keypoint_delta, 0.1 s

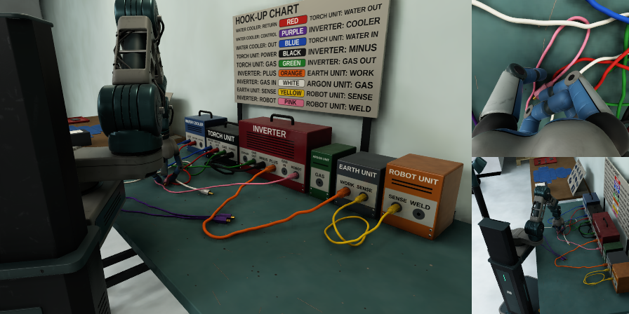R -261 373 1024, -3 98 18, 99 0 16, 25, tips 0 -22 157, -13 0 129, 0 22 157, 23 0 97. Base. Camera 391, -1 28 96, 100 2 0

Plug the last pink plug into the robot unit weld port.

R500501500507499501493499499t500504500i500500500m500493498r501500502 B500500500
